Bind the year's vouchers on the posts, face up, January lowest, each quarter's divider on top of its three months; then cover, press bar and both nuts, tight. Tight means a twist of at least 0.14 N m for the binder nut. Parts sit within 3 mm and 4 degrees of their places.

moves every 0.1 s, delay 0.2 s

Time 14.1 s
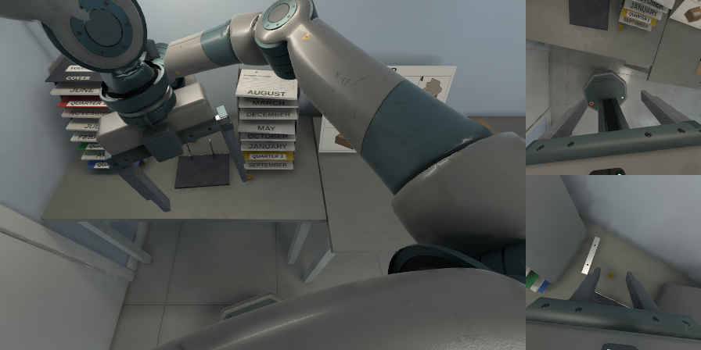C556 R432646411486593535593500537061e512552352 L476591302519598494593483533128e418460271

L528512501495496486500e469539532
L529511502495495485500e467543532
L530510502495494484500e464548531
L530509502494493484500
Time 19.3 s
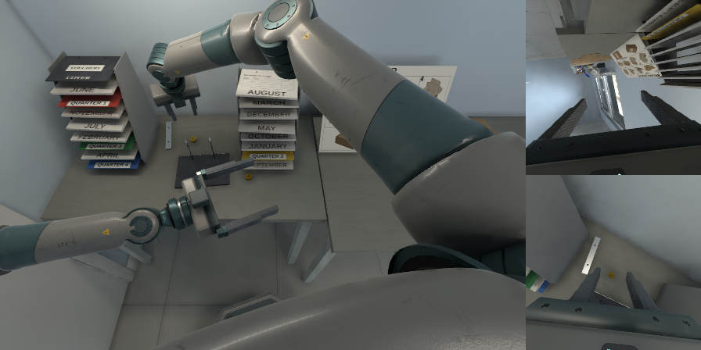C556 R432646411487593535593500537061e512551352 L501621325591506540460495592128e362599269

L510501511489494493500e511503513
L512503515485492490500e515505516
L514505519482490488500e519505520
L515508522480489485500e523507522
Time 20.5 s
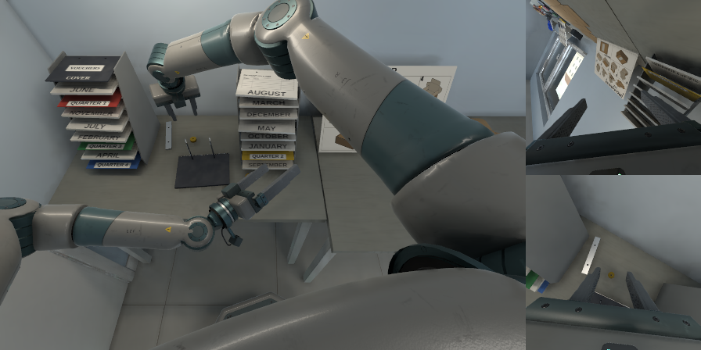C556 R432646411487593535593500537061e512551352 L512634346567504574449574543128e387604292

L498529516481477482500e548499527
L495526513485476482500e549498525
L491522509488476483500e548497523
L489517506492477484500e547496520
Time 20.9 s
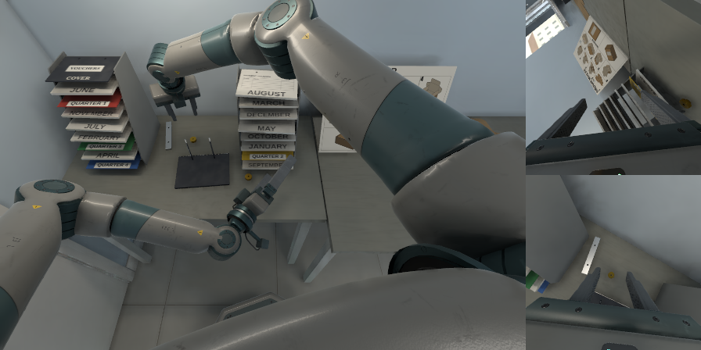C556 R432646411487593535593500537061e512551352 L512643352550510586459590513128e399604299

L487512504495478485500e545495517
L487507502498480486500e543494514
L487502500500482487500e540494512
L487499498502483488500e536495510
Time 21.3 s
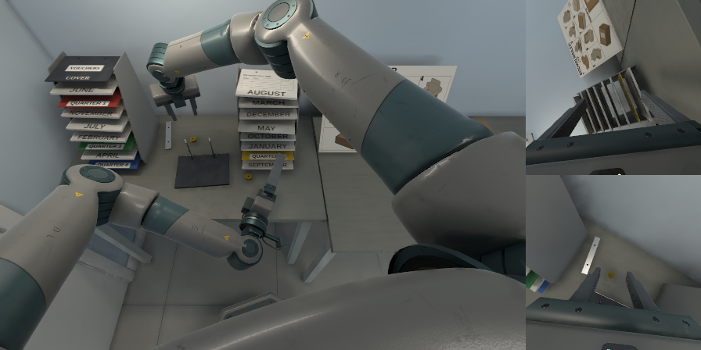C556 R432646411486593535593500537061e512551352 L508649354527511596478597496128e416603306

L488496497504485490500e533496508
L490494496505488492500e528496506
L492493496505490493500e523496504
L494494497504493495500e517497503
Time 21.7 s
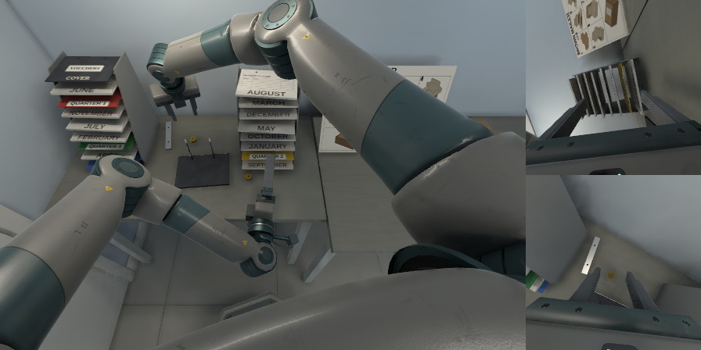C556 R432646411486593535593500537061e512551352 L504649354510505599493600496128e429601310

L496495497502495496500
L498497498501497498500e506499501
hold
hold
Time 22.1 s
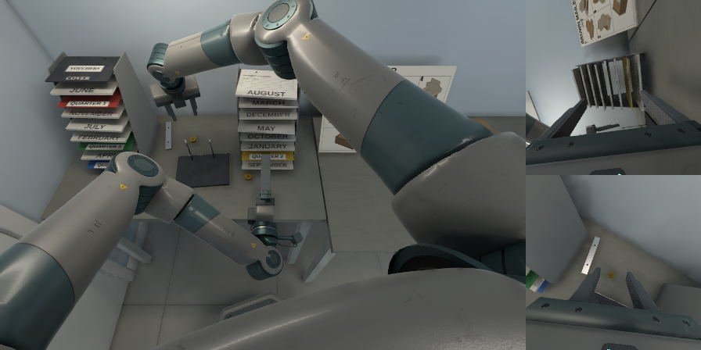C556 R432646411486593535593500537061e512551352 L502648353502500600500600500128e435600311

hold
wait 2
L498499499
hold
hold
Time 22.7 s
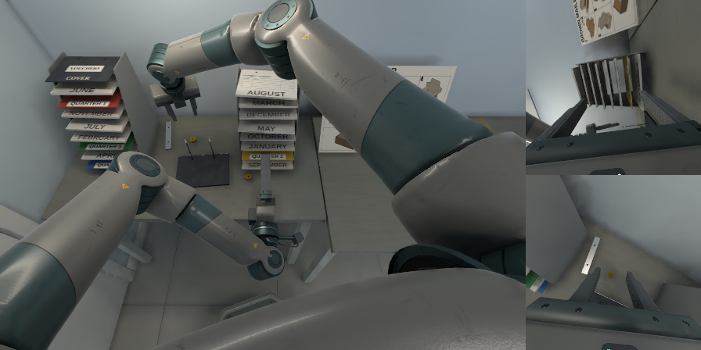C556 R432646411486593535593500537061e512551352 L502648353501500600500600500128e436600311

hold
L501501505500500500478e495505497
L503503511500500500460e491511494
L504505515500500500467e489515491
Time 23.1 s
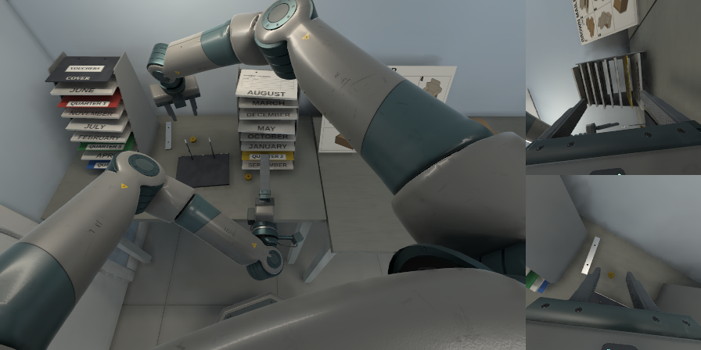C556 R432646411486593535593500537061e512551352 L501648353501500600500600500128e436600311

L505505516500500500474e489517490
L505505516e490517489
L505504516501501500479e490517488
L504504516e491516488
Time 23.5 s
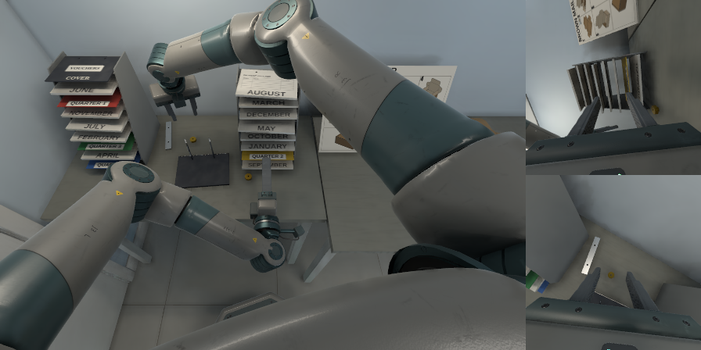C556 R432646411486593535593500537061e512551352 L503649359500501600500600499062e433604309

L504504516500501500478e493516488
L504505516e494516488
L504505515e496515489
L503503510
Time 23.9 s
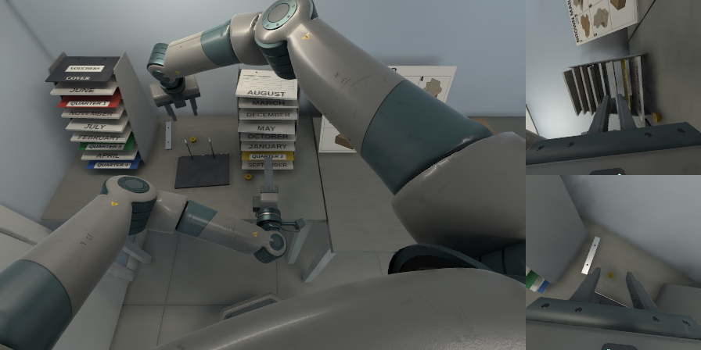C556 R432646411486593535593500537061e512551352 L504651365501500600500600500018e430610305

hold
hold
hold
hold
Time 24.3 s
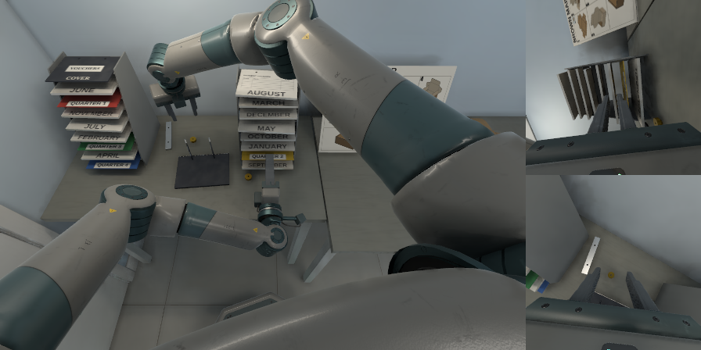C556 R432646411486593535593500537061e512551352 L505653368501500600500600500018e430614302

L498499509500500500503
L497499517
L497499522501500500496
L498500519
L500499516500500500500
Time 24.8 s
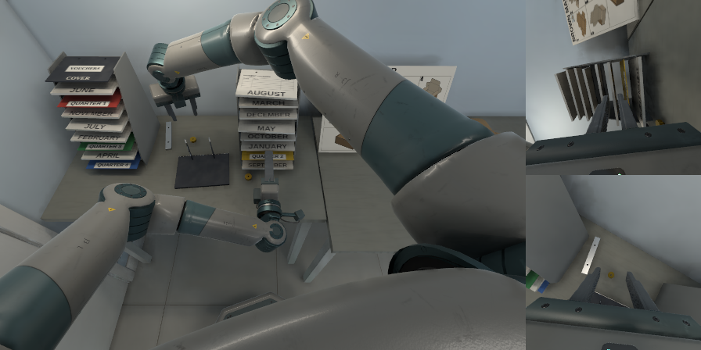C556 R432646411486593535593500537061e512551352 L505652372501500600500600500021e429613302

L500499515
L500499515
L500499515
L500499510
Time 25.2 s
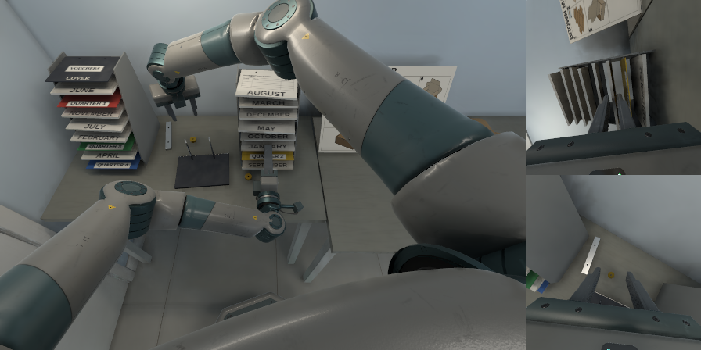C556 R432646411486593535593500537061e512551352 L504653379501500600500600500017e430612303

hold
hold
hold
L500499499500500500483
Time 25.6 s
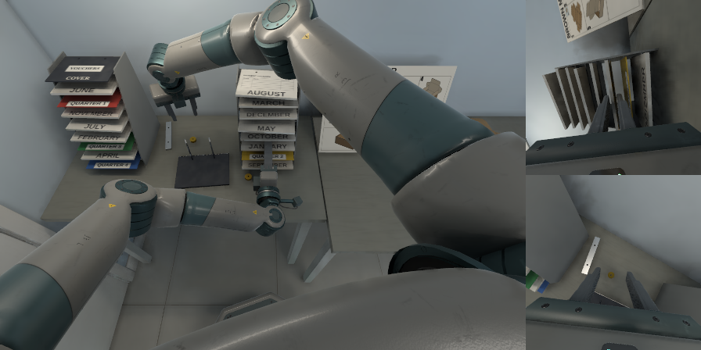C556 R432646411486593535593500537061e512551352 L504653382501500600500600500017e431611304

hold
hold
hold
hold
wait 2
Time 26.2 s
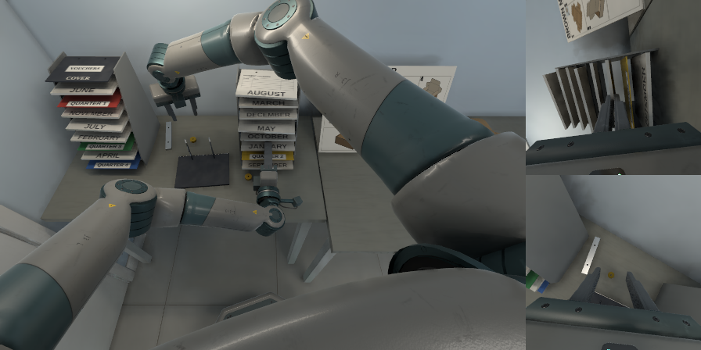C556 R432646411486593535593500537061e512551352 L504653382501500600500600500006e431611304

hold
L500498495
L500497491
L500496481e497501499
L500496472
L501497462
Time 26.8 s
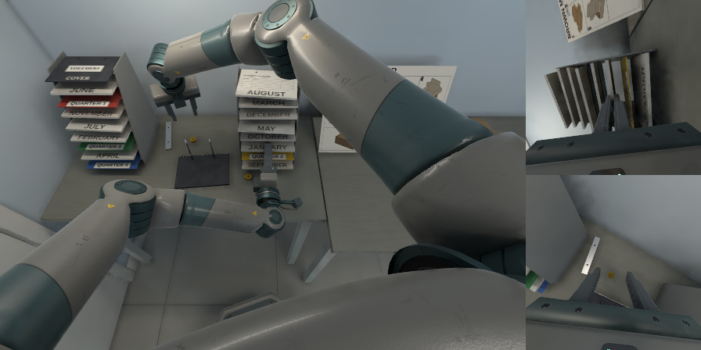C556 R432646411486593535593500537061e512551352 L504652380501501600500600499006e430611303

L500499456
L500499453e489526478
L500497453e487533470
L498497453e486534467
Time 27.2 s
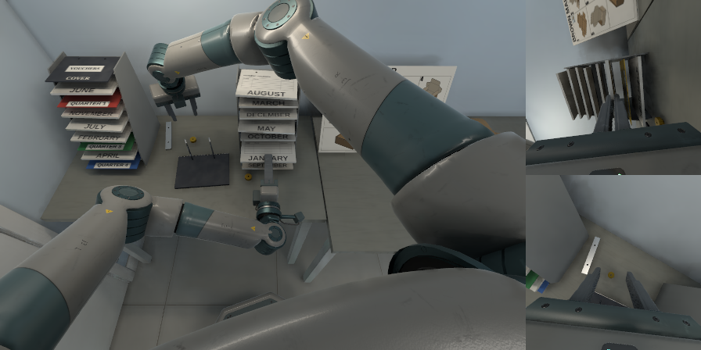C556 R432646411486593535593500537061e512551352 L504652365501501600500600499006e427616300

L493497456e484530467
L480497466501499500500e475523470
L467495478501498500500e465518470
L454494488501497500500
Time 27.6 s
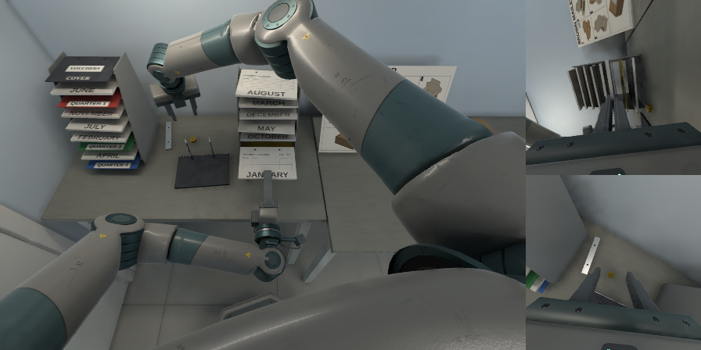C556 R432646411486593535593500537061e512551352 L503651352501501600500600499006e423625291

L447493493502496500500
L443492496502496500500e453489488
L442491498501496500500
L443491499501496500500
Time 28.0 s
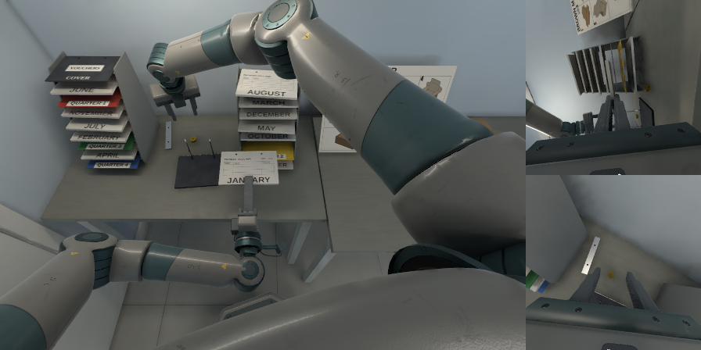C556 R432646411486593535593500537061e512551352 L487650347497501600500600499006e409628282

L444492500501496500500e456482488
L450493504501497500500
L457495510500497500500
L466497516500498500500
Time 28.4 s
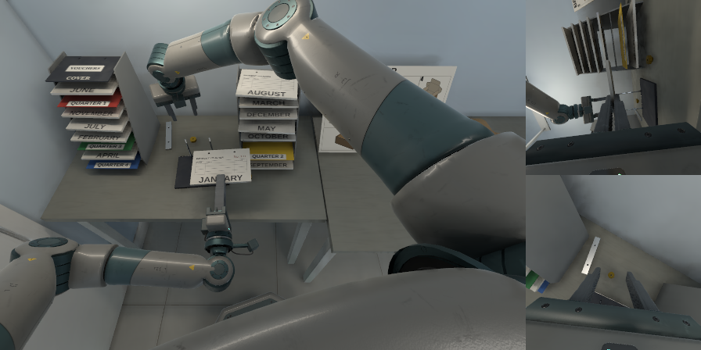C556 R432646411486593535593500537061e512552352 L467647347493500600500600500006e393624278

L473498520e481484502
L478498523
L481499525
L482498528
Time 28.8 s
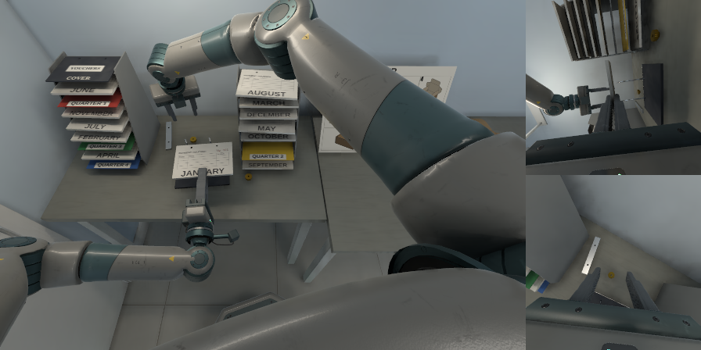C556 R432646411487593535593500537061e512551352 L455647353491500600500600500006e383617276

L483499526e492486507
L489498518
hold
L499499502
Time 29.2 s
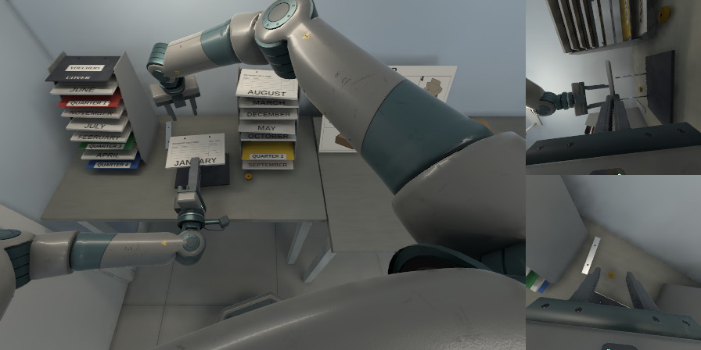C556 R432646411487593535593500537061e512551352 L448646364491500600500600500006e379611278

hold
hold
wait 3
L502498499
hold
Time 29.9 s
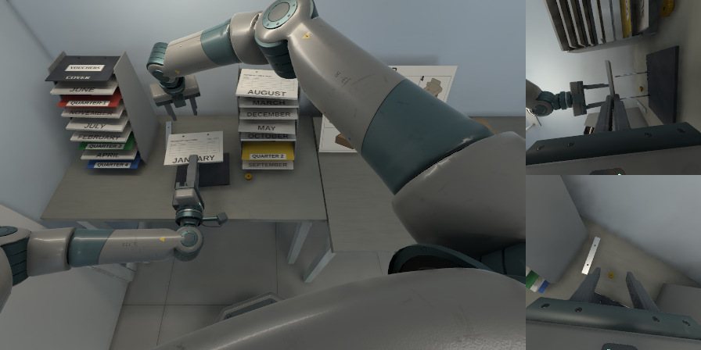C556 R432646411487593535593500537061e512551352 L447646364491500600500600500006e379611279

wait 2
L502501500501501500500
L502503501
L501504500
L501504499
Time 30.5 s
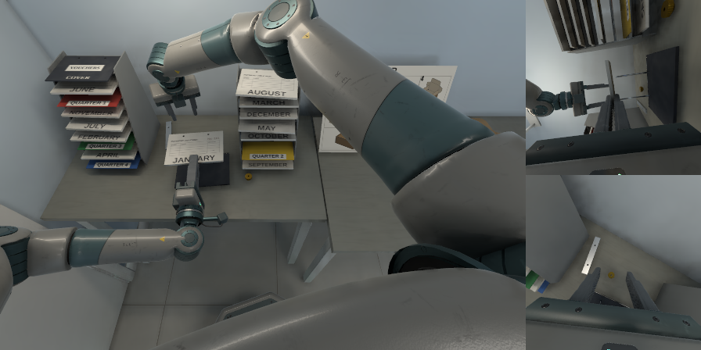C556 R432646411487593535593500537061e512551352 L448646364491500600500600500006e379611279

L501505499
L501505499
L501505499
L501505499
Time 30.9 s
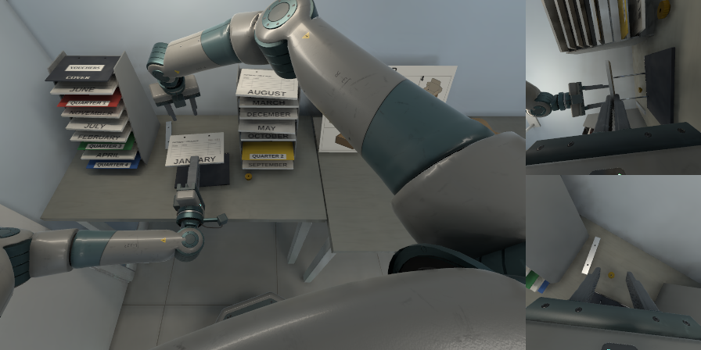C556 R432646411487593535593500537061e512551352 L448648364492500600500600500006e379612278

L501506499
L501505499
L501503499
hold
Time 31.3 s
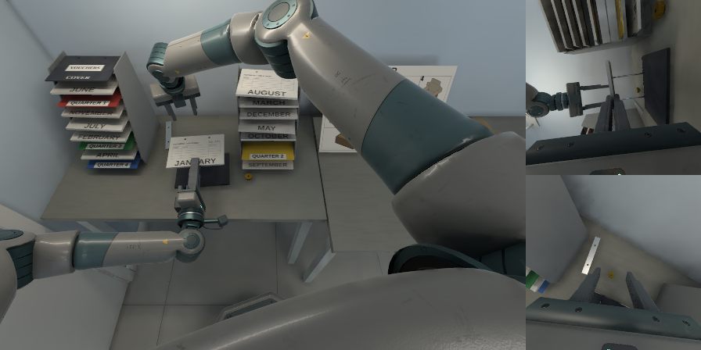C556 R432646411487593535593500537061e512551352 L448650364492500600500600500006e380613278

hold
hold
L501506500500500500514
L501512500499500500505
L501517499498500500500e505503500
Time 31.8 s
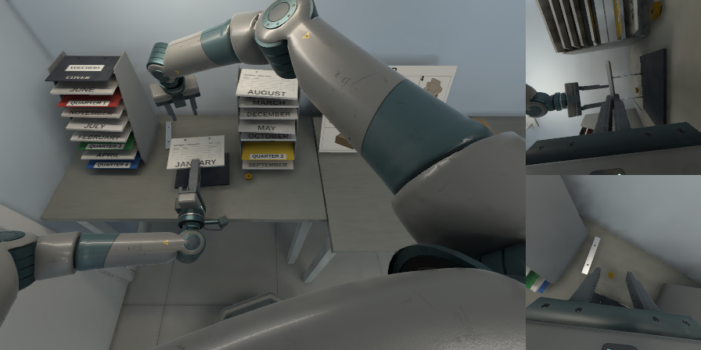C556 R432646411487593535593500537061e512551352 L448652364492500600500600500006e380614277

L501517499496501500492
L501518499493500500500
L501519499490500499500
L501518498489500499500
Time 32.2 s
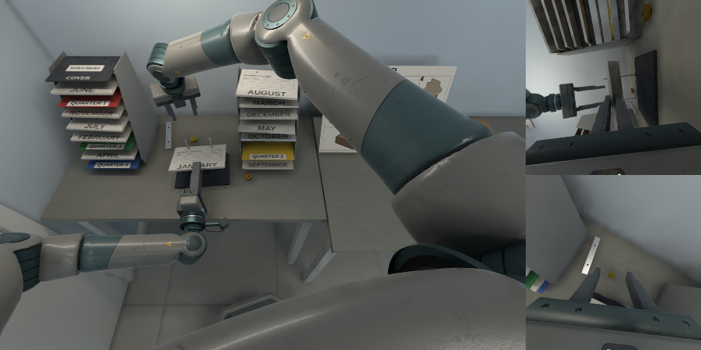C556 R432646411487593535593500537061e512551352 L448657365492502600500600498012e382615277

L501517498488500499504
L501517498488500499500e497493505
L501517499488500499500
L501518499488500499500
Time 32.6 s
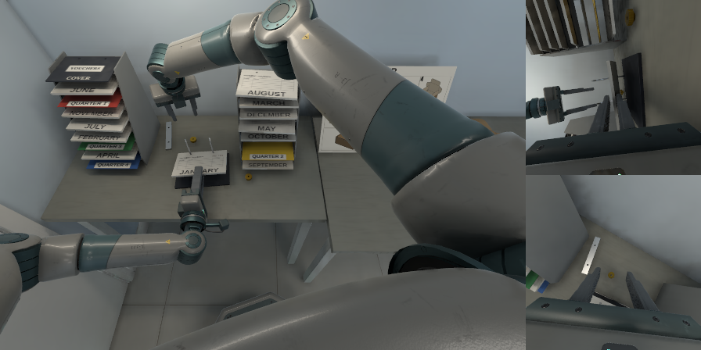C556 R432646411487593535593500537061e512551352 L448664364492515599501599486016e381615277

L501516499488500499500
L501511498
L501505498496500500504
L501501499
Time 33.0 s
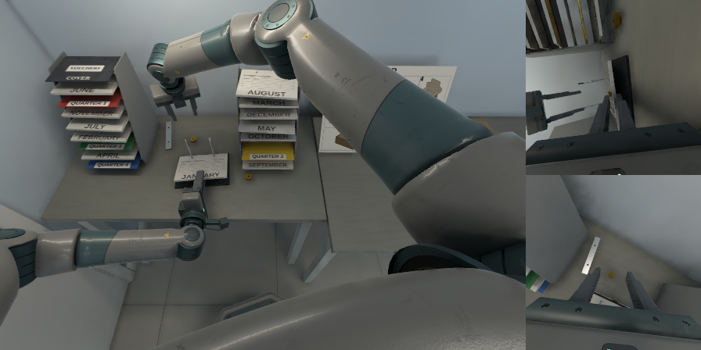C556 R432646411487593535593500537061e512551352 L448670364492529595503596471016e381613278

L501499499499500500497
hold
hold
hold
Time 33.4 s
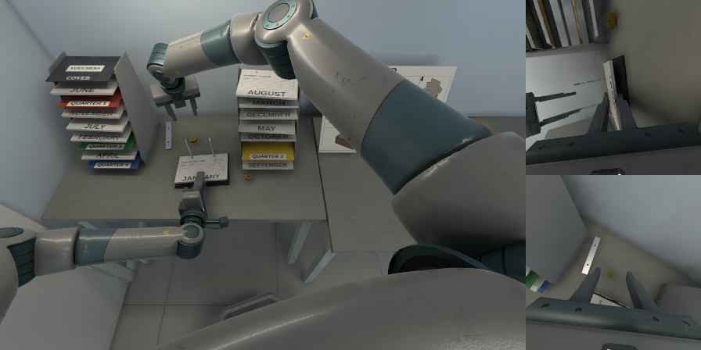C556 R432646411487593535593500537061e512551352 L448672364492533594503595467017e380612279

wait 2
L501499494500500500504
L502499489
L502499484
L502499483e498502496
